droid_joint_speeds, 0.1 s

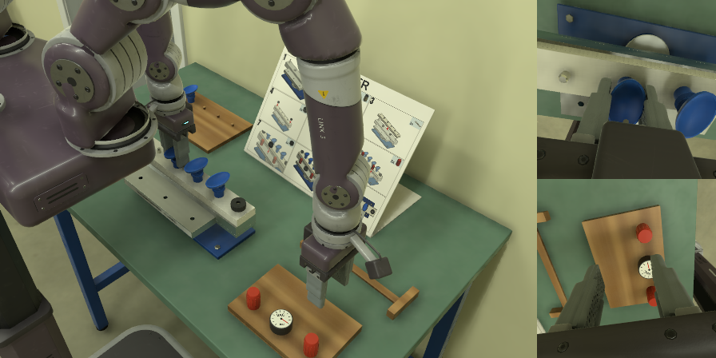R joints 64 36 34 99 0 10 -154, 211 -496 172, 0 0 -100, -100 0 0, 50. L joints -47 29 52 93 0 5 47, 267 -31 147, 0 0 -100, 0 -100 0, 32. Torso joints 936. Base. Camera -219 -786 838, 54 53 -65, 70 -71 0

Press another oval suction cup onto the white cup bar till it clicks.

[0.00, 0.00, 0.01, 0.00, 0.01, -0.01, -0.01, 0.47, 0.00, 0.00, 0.00, 0.00, 0.00, -0.01, 0.00, 0.72, 0.002, 0.000, 0.000, 0.00]
